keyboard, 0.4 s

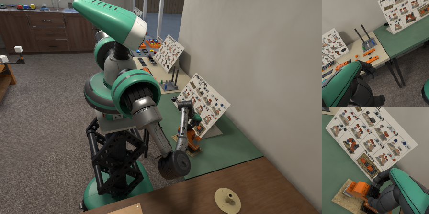R 252 738 807, -3 100 -2, 79 3 61, 25, tips 15 26 124, 24 66 126, 6 66 125, -10 43 56, -22 41 51. L -265 741 1298, 10 98 -14, -91 3 -41, 50, tips 15 -14 124, 24 -79 125, 7 -79 125, -10 -40 66, -21 -39 59. Base. Camera 884, 7 60 79, 99 -11 0

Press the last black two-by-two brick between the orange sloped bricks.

R> d1 f3 i2 j1 x15
